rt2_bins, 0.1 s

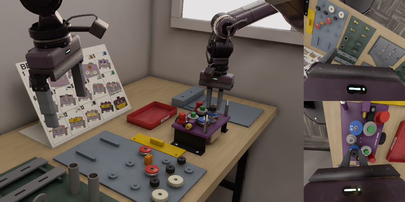R 473 -329 113, 0 0 -100, 99 15 0, 24. L 523 285 304, -4 -14 -99, -36 92 -11, 110. Base. Camera 85 652 541, 51 -77 -38, -82 -57 3

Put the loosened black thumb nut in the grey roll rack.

0 128 128 128 129 128 135 208 128 128 128 128 128 128 0 128 128 128
